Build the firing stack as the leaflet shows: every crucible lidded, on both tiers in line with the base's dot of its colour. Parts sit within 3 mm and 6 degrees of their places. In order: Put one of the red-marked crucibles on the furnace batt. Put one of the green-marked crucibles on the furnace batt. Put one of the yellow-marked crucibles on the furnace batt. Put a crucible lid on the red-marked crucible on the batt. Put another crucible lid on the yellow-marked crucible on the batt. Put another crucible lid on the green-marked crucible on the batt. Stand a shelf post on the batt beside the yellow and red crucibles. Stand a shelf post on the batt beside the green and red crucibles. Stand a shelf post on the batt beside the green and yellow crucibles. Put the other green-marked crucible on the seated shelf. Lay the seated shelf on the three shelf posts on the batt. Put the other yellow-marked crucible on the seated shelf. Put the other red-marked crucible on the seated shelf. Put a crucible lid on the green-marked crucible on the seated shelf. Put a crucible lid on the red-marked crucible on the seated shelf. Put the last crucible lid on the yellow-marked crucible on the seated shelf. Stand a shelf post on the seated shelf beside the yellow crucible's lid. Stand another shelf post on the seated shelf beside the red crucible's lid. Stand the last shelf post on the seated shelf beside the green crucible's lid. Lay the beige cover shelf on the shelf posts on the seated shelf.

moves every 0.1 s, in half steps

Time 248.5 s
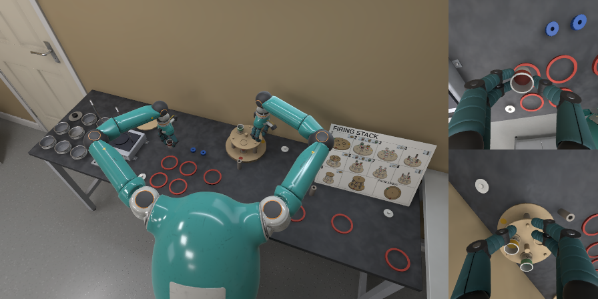C552 R534763473500600501427501432023t500481645i512521647m488521646e582709416 L420772478500600500580500440026t500522645i512478646m488479646e365708428

R582500425498522499500t500505498i500495498m500496499e573492423 L601482502
R580500426497520500500t500499500i500499500m500499500e565492419 L601486502e570486544
R579500428497520500500 L601486502e575486540
R581500429498520499500 L601488502e578490537
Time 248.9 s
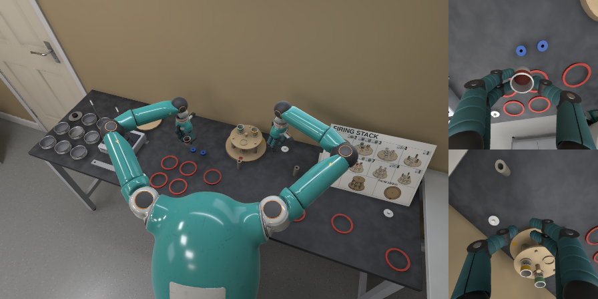C552 R552763457500600501417501445020t500481645i512519646m488519646e597707398 L442768478499600500580500440026t500522645i512478646m488479646e380705438

R585500430498520499500 L601492502e580496534
R585500433500520500500 L601494502e586496531
R585502433498520499500 L601496502e590498526
R587500434498520499500 L603494503e593500521
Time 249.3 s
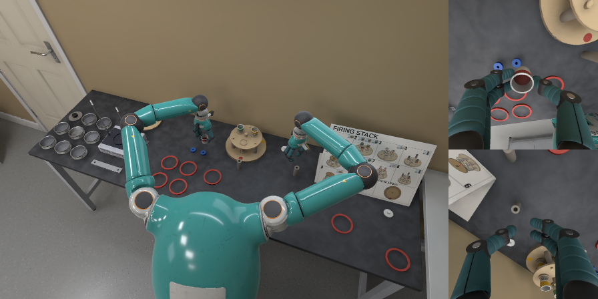C552 R570763441501600501409501458022t500480645i512519646m488519646e607708377 L464767479499600499580500440026t500522645i512478646m488479646e399704445

R589502438498522499500 L601498502e594506517
R589502441501522498500 L601500502e595506510
R590504439501520498500 L601502502
R592506441498520499500 L601500502500500500500
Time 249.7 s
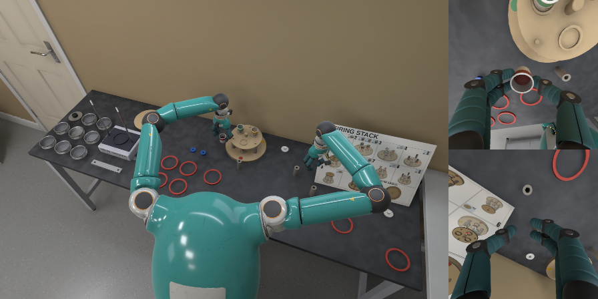C552 R590763428502600501404502473022t500480645i512519647m488519646e610710356 L487766479499600499580500440026t500522645i512478646m488479646e420706447

R592508443498520499500 L598498502
R592508446498520499500 L593500503
R594510447500520497500e493510442 L576500502
R596512449500520497500 L557500503
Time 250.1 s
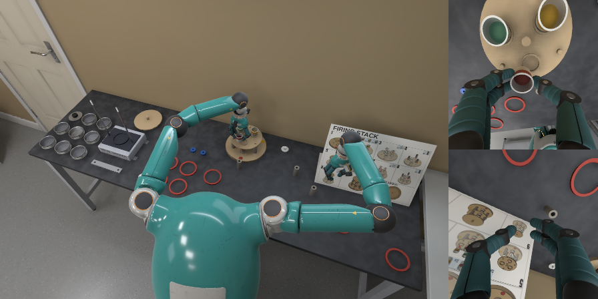C552 R610765415503600500401503489022t500480645i512519647m488519646e609712341 L507766479499600499580500440026t500522645i512478646m488479646e442710444

R594514450500520500500 L532500502
R595516453501522498500 L510500500
R595518453500522497500e495504478
R595522453500520497500e499508486
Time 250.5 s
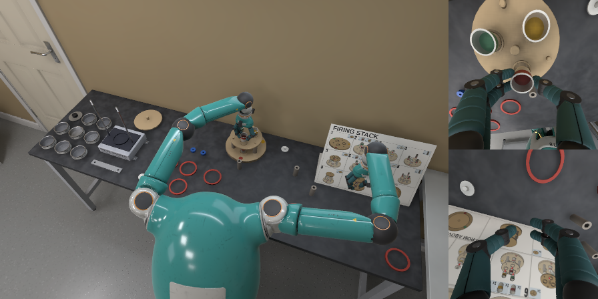C552 R631769404503600500400503505022t500480645i512519647m488519646e607713334 L511766480499600499580500440026t500522645i512478646m488479646e447711442

R595526456500520497500
R595528459500520497500
R594534460498520499500
R591540461498520499500
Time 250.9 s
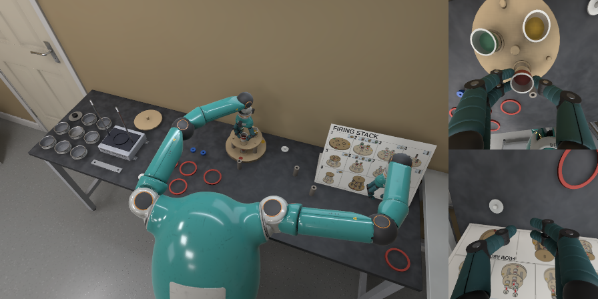C552 R652775394503600499402503520022t500480645i512519647m488519646e607713335 L511766480499600499580500440026t500522645i512478646m488479646e447711442

R583546464501520498500
R571552470501518498500
R550554479500516497500
R530550488500512497500
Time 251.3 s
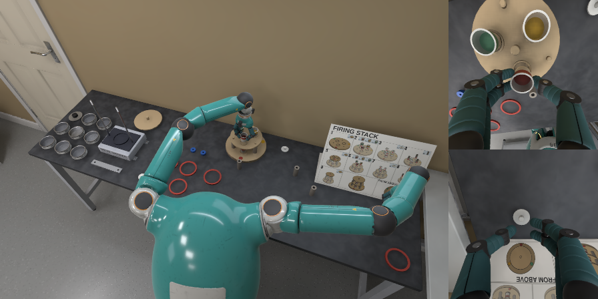C552 R668786388503600498406504533022t500480645i512519647m488519646e609714342 L511766480499600499580500440026t500522645i512478646m488479646e447711442

R514530496500506497500e502510507
hold
R500500500
hold
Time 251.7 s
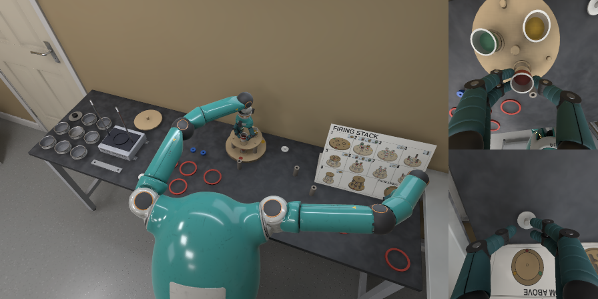C552 R669790387505600498407505536022t500480645i512519647m488519646e610715343 L511766480499600499580500440026t500522645i512478646m488479646e447711442

R500502500t500503500i500496500m500497500 L500502500
R496508499t500501500i500498500m500499500 L500510500
R493516499500502500500t500505499i500496499m500496499 L499518502502500501500
R496524499t500500501i500499500m500501500 L499518502
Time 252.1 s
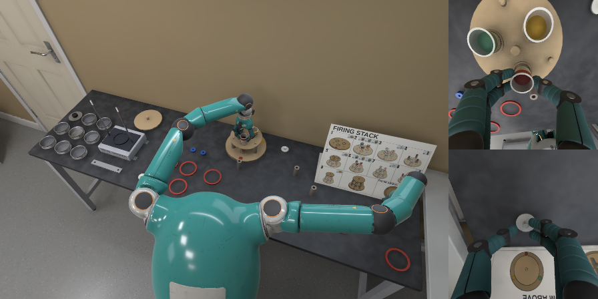C552 R669793387505600498407505537016t500483645i512516646m488516646e610715343 L510769480499600500580501440026t500522645i512478646m488479646e447711443

R499526502t500503499i500497499m500498499 L500514500
R499518502t500501501i500499501m500499501 L500512500
Rt500502500i500499500m500499501 L500510500
Rt500505499i500497499m500497500 L500506500
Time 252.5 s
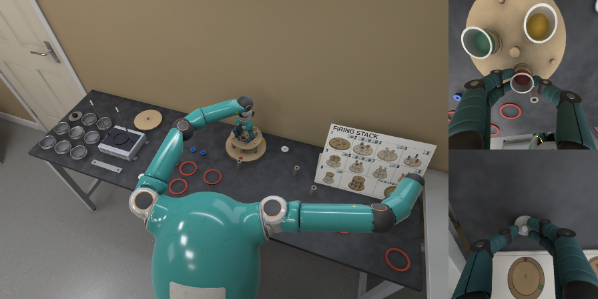C552 R668796387505600498407505536013t500485645i512514646m488516646e610715344 L510771480499600500580501440026t500522645i512478646m488479646e446713443

Rt500499500i500501500m500499500
hold
Rt500498501
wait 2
Rt500505500i500496500m500496500 L500502500t500496499i500503499m500503499
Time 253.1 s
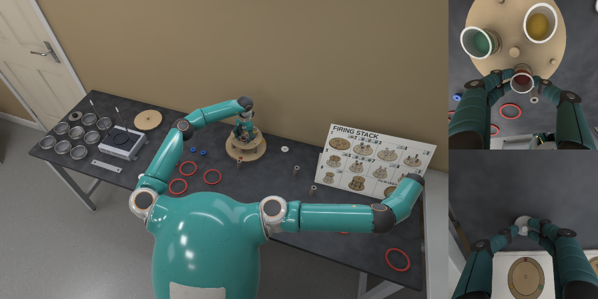C552 R668796387505600498407505537014t500484646i512515646m488515646e610715344 L511771480499600500580501440026t500522645i512478646m488479646e446713443

R500502500 L500504500t500499500i500501500m500501500
Rt500505500i500496500m500496500 Lt500502500i500498500m500499500
Rt500505500i500496500m500496500 Lt500503500i500497500m500497500
Rt500500499i500496500m500496500 Lt500504500i500496500m500496500
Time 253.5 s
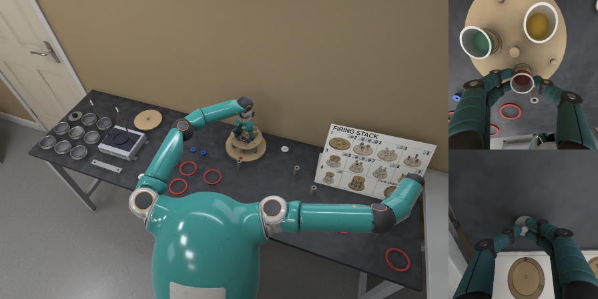C552 R668796387505600498407505537004t500489646i512511646m488510646e610715344 L510772480499600500580501440030t500524645i512476646m488478647e446713443

Rt500499499i500496500m500496500 Lt500505500i500496500m500495500
Ri500496500m500501500 Lm500496500
Ri500496500
Rt500503499i500500499m500499500
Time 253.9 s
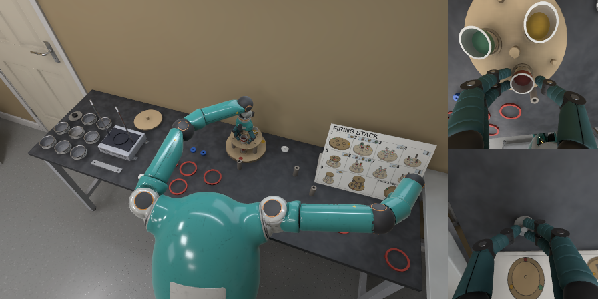C552 R668796387505600498407505537004t500487645i512507646m488509646e610715344 L510772480499600500580501440039t500529645i512472646m488473647e446713443

Lm500499500
hold
hold
R500480500i500499500 L500474500
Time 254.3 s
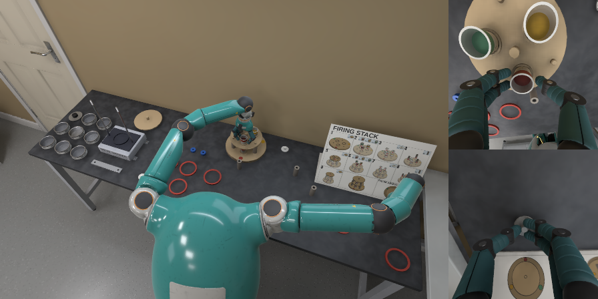C552 R668796387505600498407505536003t500488645i512508646m488508646e610715344 L510772480499600500580501440040t500529645i512472646m488472647e446713443

R497456500 L496450499t500496500i500504500m500504500
R482438506 L466450491t500495500i500505500m500505500
R462430515 L433464484t500495500m500505500
R439432525 L410482478498500499500t500495500i500504500m500505500e391464517
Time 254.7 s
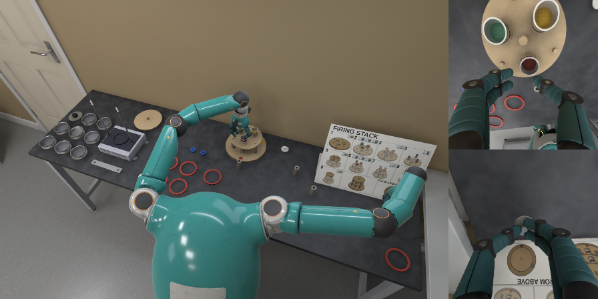C552 R664784389505600498407505537003t500489645i512508646m488509647e609714338 L503763478499600500580501440031t500524645i512476646m488476647e437706444

R421442534 L401492474t500496500i500504500m500505500
R413454538 L397498471i500502500m500502500
R409462539 L396500473498500499500i500502500m500502500
R406466543e498502493 L396502473t500498500m500502500
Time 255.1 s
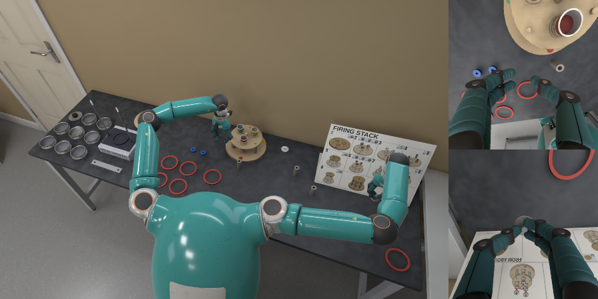C552 R646773397505600498407506537003t500489645i512508646m488509647e606712333 L481762472500600500580500440024t500521645i512479646m488480647e411702446

R406470543e502504501 L398504474t500499500m500501500
R405474544e504500511 L399504472497500500500i500501500
R404478546e506498521 L396506473
R405482547 L396508473497500500500
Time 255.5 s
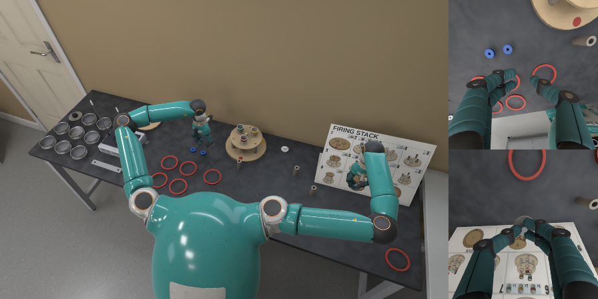C552 R625767407505600498407505537003t500489645i512508646m488509647e607712335 L458763466501600500580499440022t500520645i512481646m488481647e388701440

R406484550 L398508474
R406486550 L399510475498500499500e411506448
R404486551 L398512474
R408488554 L399514472
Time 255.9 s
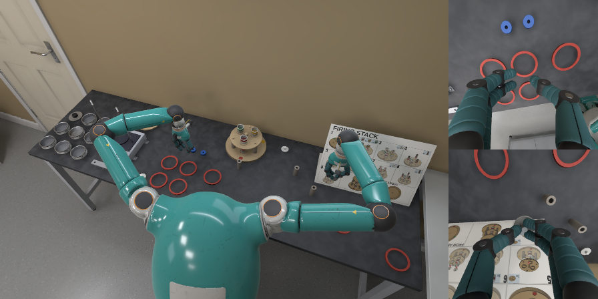C552 R604764418505600498407505537003t500489645i512508646m488509647e609711345 L436765460502600499580498440022t500520645i512481646m488481647e367703429

R409490555 L399516472497500500500
R408492557 L399518472
R409494558 L401520474498500499500
R411494559 L399524475
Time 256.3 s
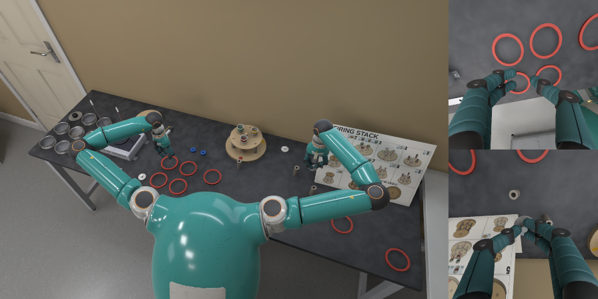C552 R584762430505600498407505537003t500489645i512508646m488509647e610709363 L414769454503600498580497440022t500520645i512481646m488481647e351707413

R411496562 L401528474
R414498564e476490594 L403534473
R416498566502500501500e469492593 L406538476
R416496566e462498595 L414546476498500499500
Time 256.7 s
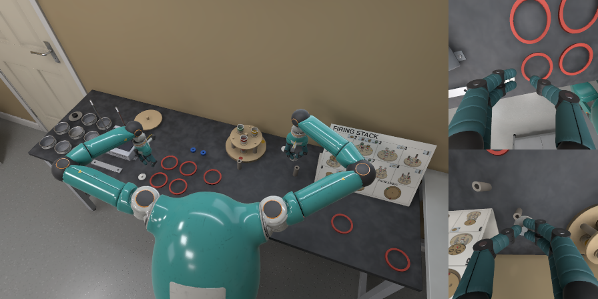C552 R565761445504600498407505537003t500489645i512508646m488509647e604708385 L392776448503600498580496440022t500520645i512481646m488481647e341711394

R416500566e455500594 L424552480
R418502570e447494588 L446554487
R418502573 L469550493
R421500572 L487530497
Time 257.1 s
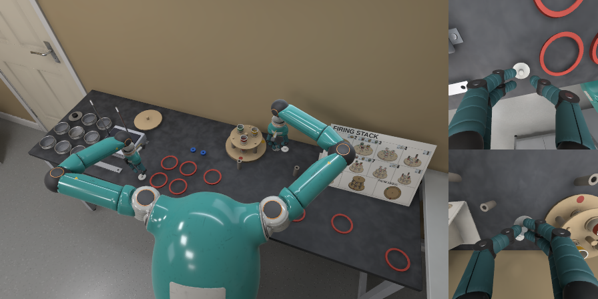C552 R547761460504600498407505537003t500489645i512508646m488509647e593708405 L380788445504600497580495440022t500520645i512481646m488481647e339712386

R421500572
R421498572
R422498574
R424500575e411500559
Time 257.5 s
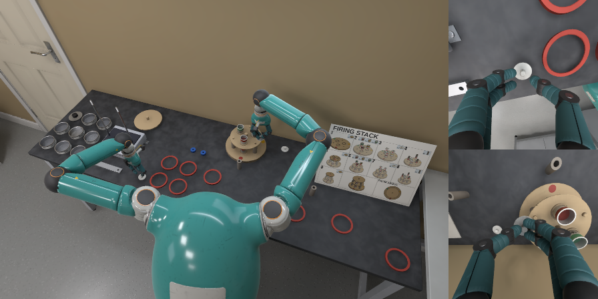C552 R529761476504600498407505537003t500489645i512508646m488509647e575709422 L379789445503600497580496440022t500520645i512481646m488481647e339712386

R424500575e402500554
R428500573e400508548
R433502570e396510539
R445500558
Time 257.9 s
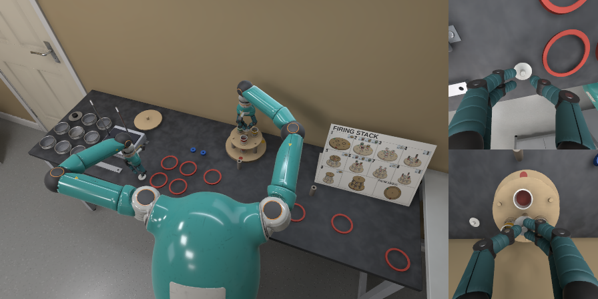C552 R514761493504600498407505537003t500489645i512508646m488509647e553710432 L379789445503600497580496440022t500520645i512481646m488481647e339712386

R456500544
R477500525
hold
hold
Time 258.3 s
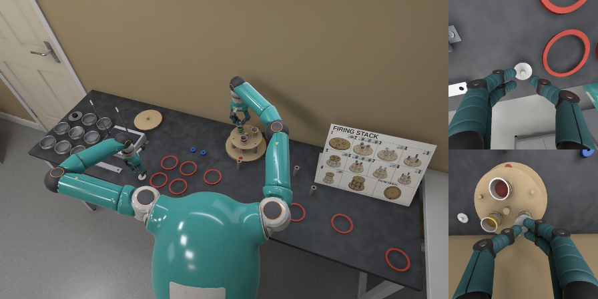C552 R508761499504600498407505537003t500489645i512508646m488509647e541712435 L379789445504600497580496440022t500520645i512481646m488481647e339712386

hold
R503510503505500504500 L503510497t500497500i500503500m500504500
R505520504508500506500 L502520494t500498500i500501500m500502500
R504520501 L503526497i500501500
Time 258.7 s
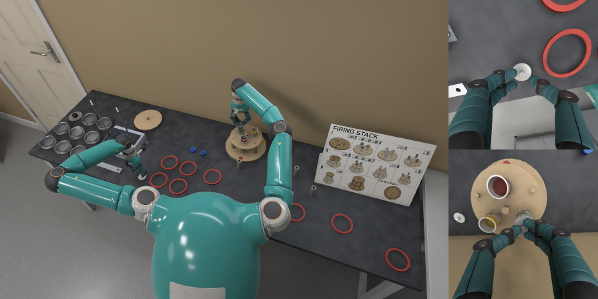C552 R508763499502600502407501537003t500489645i512508646m488509647e545712435 L380791445504600497580495440018t500518645i512482646m488483647e339712386

R503514500 L501528498m500501500
R500512500 L498518499t500498500i500501500m500502500
R500510500 L500506500i500503500
R500506500 Li500501500
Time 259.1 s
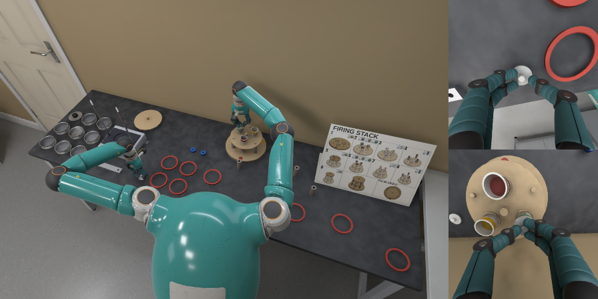C552 R508766499502600502407501537003t500489645i512508646m488509647e546714435 L380795444504600497580495440016t500516645i512483646m488485647e339713387

Li500502500
hold
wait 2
R500500500t500501500 Lt500496500i500503500m500504500
Ri500499500m500499500 L500502500i500504500m500505500
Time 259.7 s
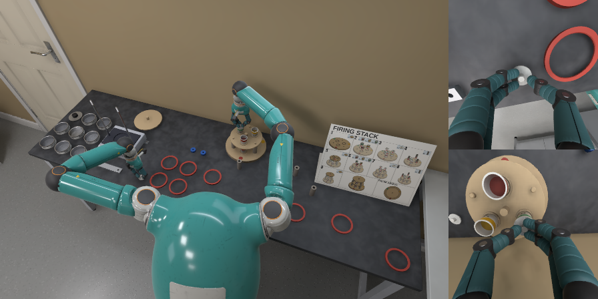C552 R508766499502600502407501537003t500488645i512508646m488508647e546714435 L380795444504600497580496440010t500514645i512486646m488487647e339713387

Rt500499500i500501500m500501500 Lt500495500i500504500m500505500
Rt500498500i500503500m500503500 Lt500495500i500504500m500505500
R500500500t500496500i500504500m500504500 Lt500495500i500504500m500505500
Rt500495500i500505500m500505500 Lt500501500i500500501m500505500
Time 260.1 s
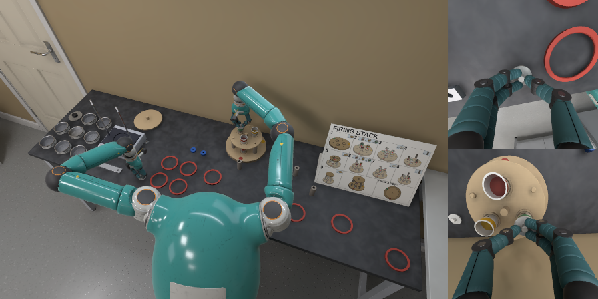C552 R509766499502600502407501537008t500486645i512511646m488511647e546714435 L380795444503600497580496440002t500510646i512489647m488492647e339713387

Rt500495500i500506500m500506500 Lt500498498i500501499m500501499
Rt500498500 Lt500497499
Lt500496499i500502499m500501499
hold
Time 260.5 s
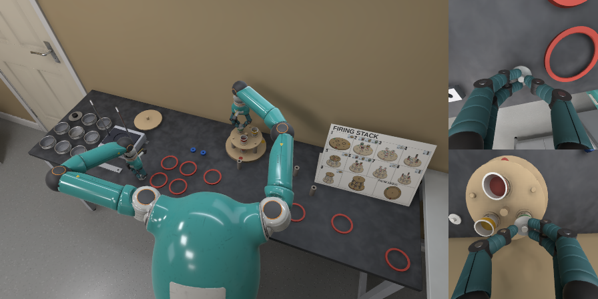C552 R508766499502600502407501537016t500483645i512516646m488516647e546714435 L380795444504600497580496440002t500510645i512489646m488492646e339713387

hold
R500484500 L499480502
R506470499t500497500i500503501m500503500 L502456501
R528466491 L519438505
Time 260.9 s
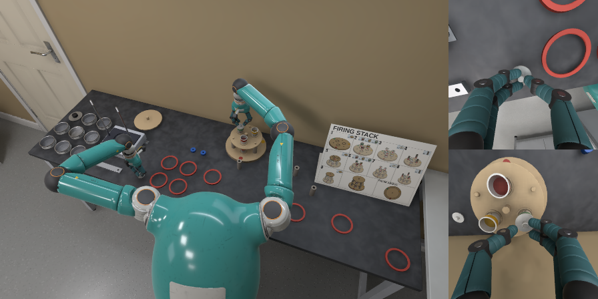C552 R509762499502600502407501537019t500481645i512517646m488518647e546712434 L380789445504600497580496440002t500509645i512489647m488493646e339712386

R557470484 L540430511
R579482482498500499500e564482478 L563432518
R589500479i500501500 L582442523
R591510476 L592454526
